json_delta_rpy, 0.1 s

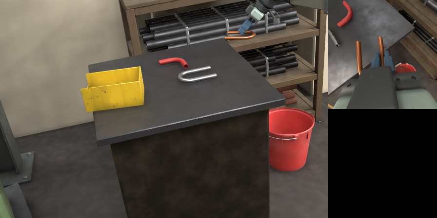R 907 -229 843, 64 20 -74, 28 -96 -2, 15. Camera 129 1426 1490, 54 -69 -48, -83 -55 -13

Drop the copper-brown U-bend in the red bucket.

{"arm": {"position": {"x": -9.5, "y": -20.8, "z": -8.9}, "rotation": {"roll": -0.4, "pitch": 0.1, "yaw": -2.0}, "grip": 0.02}}
